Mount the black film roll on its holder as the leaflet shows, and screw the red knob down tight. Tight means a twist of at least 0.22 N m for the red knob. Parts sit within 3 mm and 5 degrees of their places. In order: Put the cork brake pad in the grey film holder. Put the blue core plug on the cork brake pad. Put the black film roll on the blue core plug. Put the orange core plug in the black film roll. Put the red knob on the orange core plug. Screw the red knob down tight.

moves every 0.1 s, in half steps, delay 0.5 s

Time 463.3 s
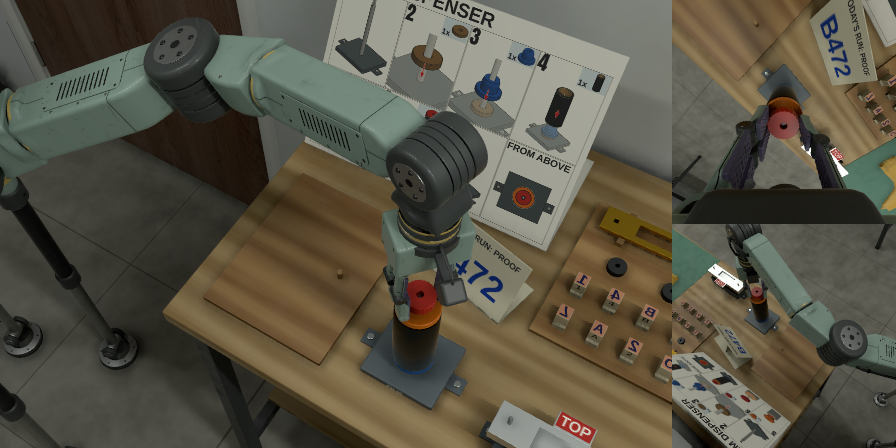C556 R518702361499600500598501519038e454668418

R500500500500578500500
R500500500500578500500
R500500500500578500500
R500500500500578500500
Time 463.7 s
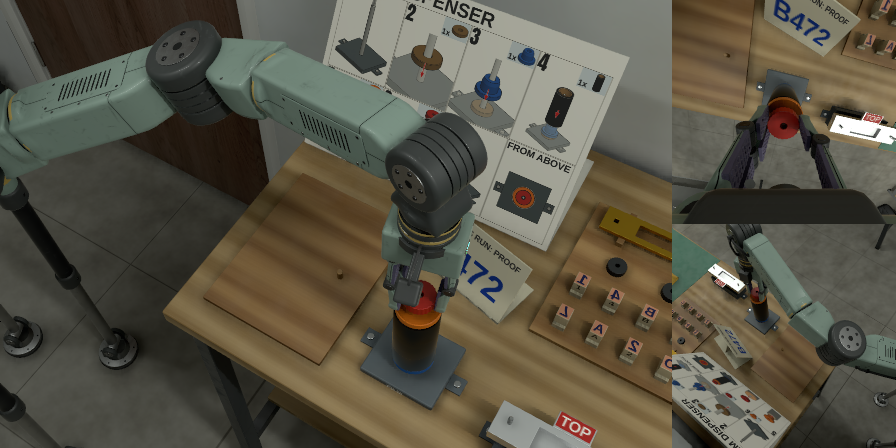C556 R518702361500600501592501460038e454669418

R500500500500580500500
R500500500500578500500
R500500500500568500500
R500500500500538500500
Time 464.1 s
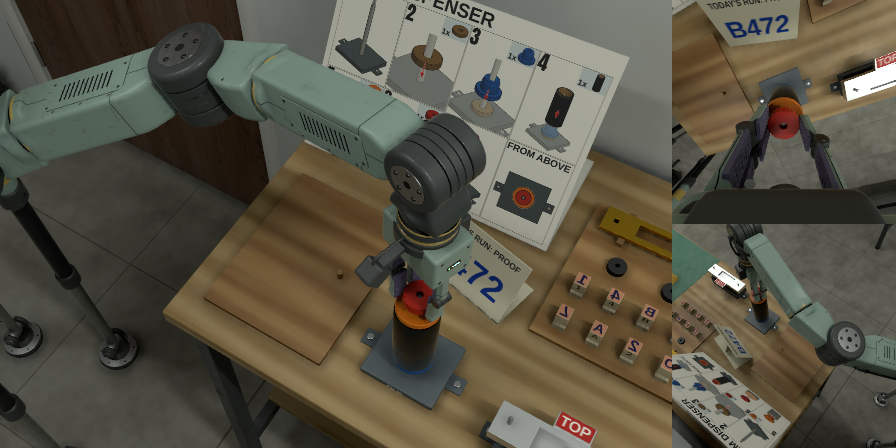C556 R518702361500600501548501412038e454670418

R500500500500512500500
hold
hold
R500500500500500500520
